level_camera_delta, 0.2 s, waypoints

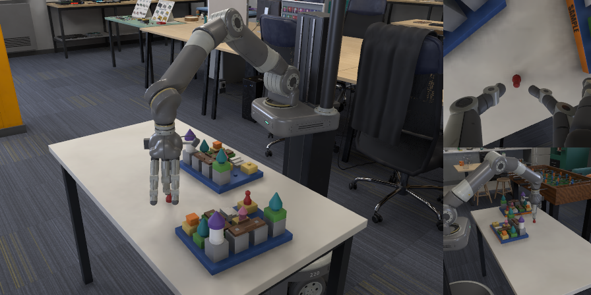R -168 617 1075, 0 100 0, 4 0 -100, 46, tips 0 -36 176, 30 124 157, 0 34 178, -30 125 157. Base. Camera 684, 0 42 91, 100 0 0

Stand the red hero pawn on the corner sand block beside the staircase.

R500502501499500500492t500504500i500500500m500495500r500499500 B500500500
